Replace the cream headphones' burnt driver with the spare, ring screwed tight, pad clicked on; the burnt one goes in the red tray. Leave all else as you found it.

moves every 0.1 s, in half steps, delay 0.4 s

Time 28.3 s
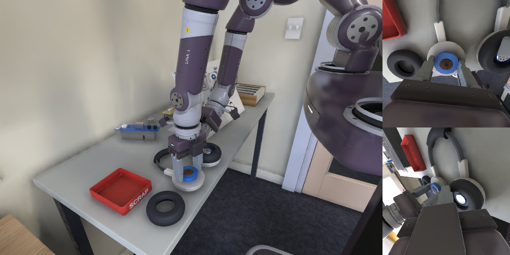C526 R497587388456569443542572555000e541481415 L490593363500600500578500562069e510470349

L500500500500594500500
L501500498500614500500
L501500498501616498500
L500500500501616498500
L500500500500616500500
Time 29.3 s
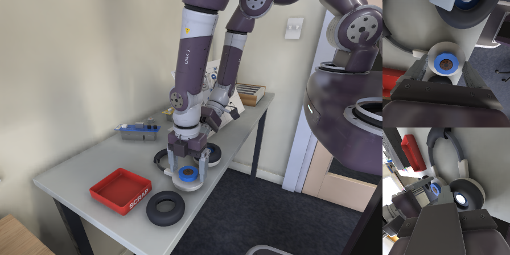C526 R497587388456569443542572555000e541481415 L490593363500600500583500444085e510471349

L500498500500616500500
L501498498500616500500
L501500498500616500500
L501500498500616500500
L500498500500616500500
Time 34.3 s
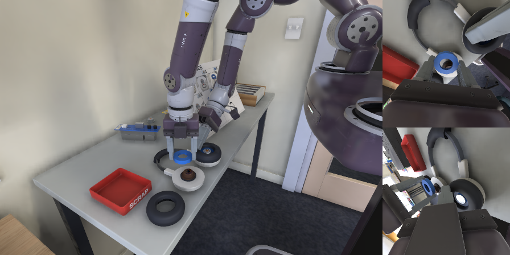C526 R497587388456569443542572555000e541481415 L486585375500600499599500489056e512467351

L501550498
L503532497
L503516497
hold
hold
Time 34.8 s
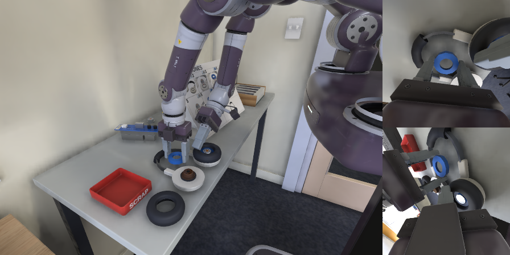C526 R497587388456569442542572555000e541481415 L481595386501600499591499458056e510482359

L501498498500500500514
L501498498500500500510
hold
hold
L500496500
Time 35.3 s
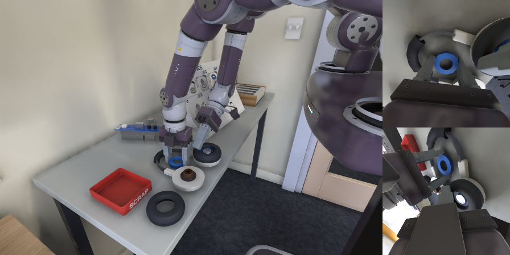C526 R497587388456569443542572555000e541481415 L481600386500600500591500459056e509485359

L500474500
L502448494
L510434474
L519434449500500500482
L530460426
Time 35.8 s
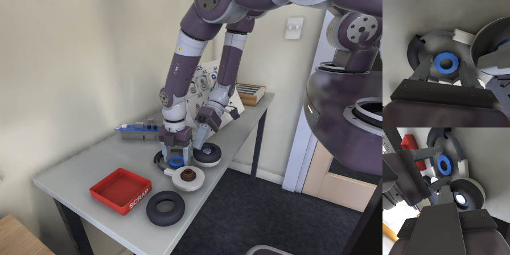C526 R497587388456569442542573555000e541481415 L481600386500600500591500459066e509485359

L535486413
L531498422499500497500
L526500441
L516502468
hold
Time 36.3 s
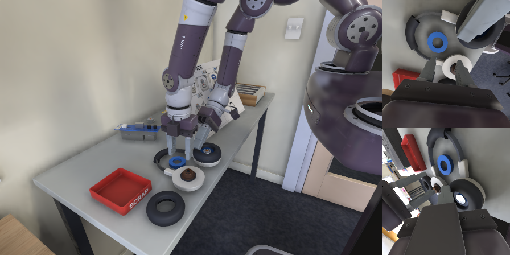C526 R497587388456569442542573555000e541481415 L486585374499600501591501458048e512468352

hold
L501498498
L501500498
L501516498
L503532497
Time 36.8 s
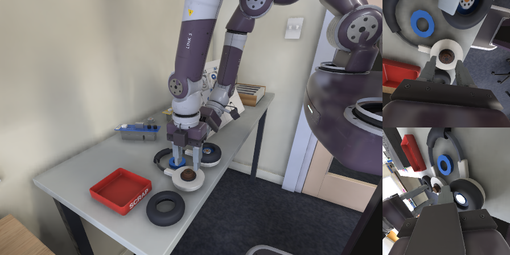C526 R497587388456569443542572555000e541481415 L490586363500600500591500458048e512464347

L503532499
L503524499
L503512499
hold
L500500500
L500500500500500500460
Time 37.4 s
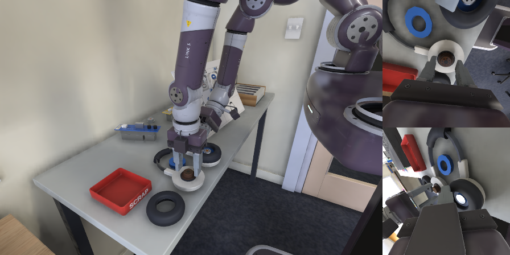C526 R497587388456569443542572555000e541481415 L490590363501600500591499458048e510469348

L500498500500500500460
L502498501500500500460
L503500499500500500490
L501500498500500500490
L501498498500500500490
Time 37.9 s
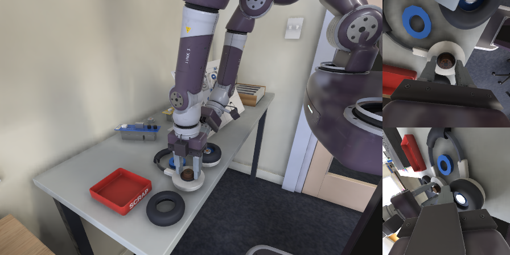C526 R497587388456569443542572555000e541481415 L491593363501600500591499458046e510470348

hold
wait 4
L501482498
L497464497
L473456492
R504504500 L442460489
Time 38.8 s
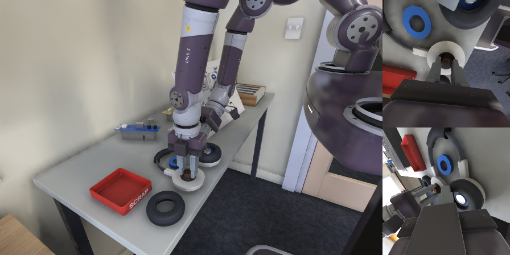C526 R497587388456569443542572555000e541481415 L491593363500600500591500458027e510470348

R505484498 L414476483
R507466498503500499500 L407492480
R503470499e521476491 L441498487e478516490
Re528500489 L481498493e485504501
Re532512488 L501498498e492498505
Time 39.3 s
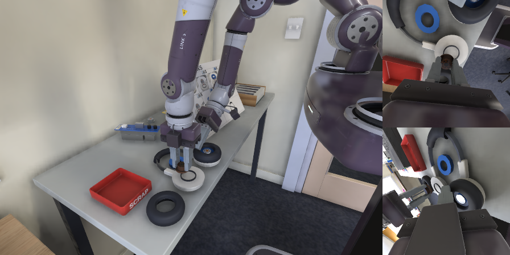C526 R497587388456569443542572555000e541481415 L486585362500600500591500458027e509465344

hold
R502498501
hold
R508494496505500498540 L492500497
R533476487522500487540 L453500489
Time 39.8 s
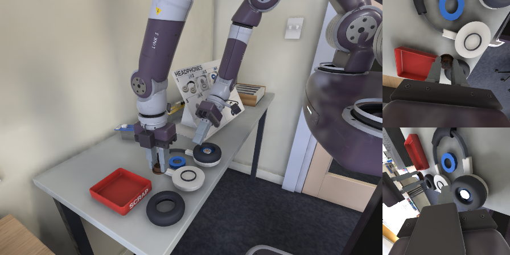C526 R497582388456570443543572555000e547478413 L471583358501600500591499458027e503467341

R556460476539502476540 L415498481
R568454472549502471519e588426418 L400502476e477522487
R575456470548502469500e562422425 L403508479e461558479
R573454470531502467500e505450463 L428518486e473566486
R571456464512502462500 L453526493
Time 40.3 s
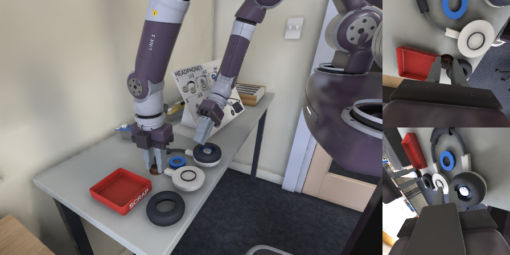C526 R499581388458573446544569558016e550473409 L469584358501600500591499458027e501469340

R562464470503500463500 L479518499
R553474479504498467500
R533486493515498482500 L503498499
R514494503524500498500
R504498506524500505500
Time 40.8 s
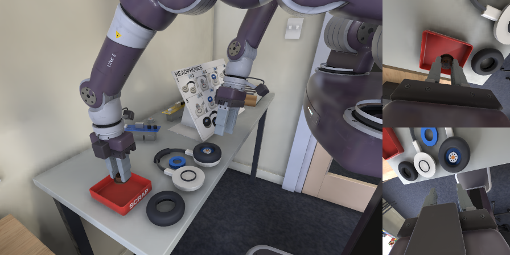C526 R519568379484596477560528575050e562452393 L445587353501600500591499458027e492483335

R502500507522500504500
R500500504521500506500
R501500503521500506500
R501498503517500506500
R500498504509500505500
